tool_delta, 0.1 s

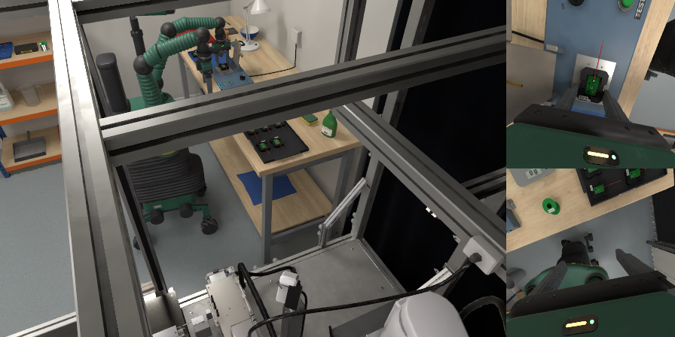R -237 980 1663, 0 100 0, 27 0 -96, 110. L -208 1158 2239, 1 100 -4, -92 0 -39, 54. Base. Camera 2148, -1 68 73, 100 1 0

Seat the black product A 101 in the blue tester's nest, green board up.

R500500500500500500500 L500500503501500501490 B500500500
